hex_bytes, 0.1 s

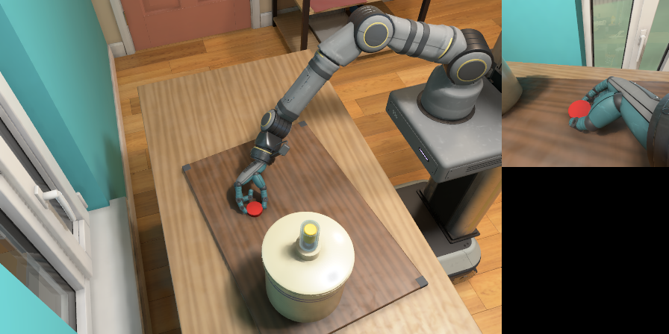R -36 919 601, 20 65 -73, -97 0 -26, 23, tips 13 14 105, 13 62 105, 6 36 61. Base. Camera 1742, -4 78 62, 100 5 0

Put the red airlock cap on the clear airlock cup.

84E7FF7BC800800800E618028137F98008008008008017EC800800800
